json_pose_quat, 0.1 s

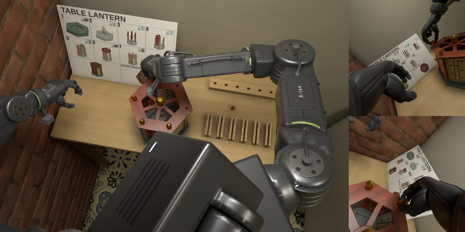R 515 -48 239, 1 -1 -100, 94 34 1, 10, tips 12 25 105, 20 47 105, 5 48 105, -9 34 54, -18 33 48. L 516 199 260, -4 -27 -96, -74 66 -15, 30, tips 13 -17 105, 20 -60 106, 5 -60 105, -8 -34 56, -18 -33 50. Base. Camera 81 29 1063, 32 -11 -94, -34 -94 0
{"right": {"position": [0.515, -0.048, 0.239], "rotation": [0.006, 0.576, 0.817, 0.000], "gripper": 0.010, "thumb": [0.012, 0.025, 0.105], "index": [0.020, 0.047, 0.105], "middle": [0.005, 0.048, 0.105], "ring": [-0.009, 0.034, 0.054], "little": [-0.018, 0.033, 0.048]}, "left": {"position": [0.516, 0.199, 0.260], "rotation": [0.074, 0.397, -0.907, 0.117], "gripper": 0.030, "thumb": [0.013, -0.017, 0.105], "index": [0.020, -0.060, 0.106], "middle": [0.005, -0.060, 0.105], "ring": [-0.008, -0.034, 0.056], "little": [-0.018, -0.033, 0.050]}, "base": [0.000, 0.000, 0.000]}

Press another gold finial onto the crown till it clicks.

{"right": {"position": [0.515, -0.048, 0.235], "gripper": 0.000, "thumb": [0.014, 0.028, 0.105], "index": [0.020, 0.045, 0.105], "middle": [0.005, 0.048, 0.104], "little": [-0.018, 0.033, 0.049]}, "left": {"middle": [0.005, -0.061, 0.105]}, "base": [0.000, 0.000, 0.001]}
